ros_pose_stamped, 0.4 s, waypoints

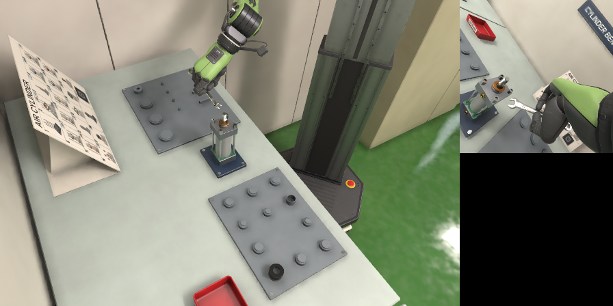R 406 -383 193, -1 -25 -97, 93 -37 9, 0, tips 18 37 105, 18 59 107, 6 44 65, -10 42 57. Base. Camera 1134 -62 881, -61 -20 -77, -35 94 3
pose: {position: {x: 0.4057, y: -0.3832, z: 0.1927}, orientation: {x: 0.824, y: 0.553, z: -0.074, w: 0.105}}
gripper: {position: 0.0000}
thumb: {thumb_x: 0.0177, thumb_y: 0.0374, thumb_z: 0.1052}
index: {index_x: 0.0183, index_y: 0.0586, index_z: 0.1073}
middle: {middle_x: 0.0064, middle_y: 0.0441, middle_z: 0.0647}
ring: {ring_x: -0.0098, ring_y: 0.0424, ring_z: 0.0574}
base: {forward: 0.0000, left: 0.0000, turn_left: 0.000}

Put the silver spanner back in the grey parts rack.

pose: {position: {x: 0.4179, y: -0.3623, z: 0.1811}, orientation: {x: 0.797, y: 0.592, z: -0.046, w: 0.111}}
thumb: {thumb_x: 0.0181, thumb_y: 0.0397, thumb_z: 0.1040}
index: {index_x: 0.0187, index_y: 0.0562, index_z: 0.1062}
middle: {middle_x: 0.0064, middle_y: 0.0441, middle_z: 0.0651}
ring: {ring_x: -0.0097, ring_y: 0.0416, ring_z: 0.0580}
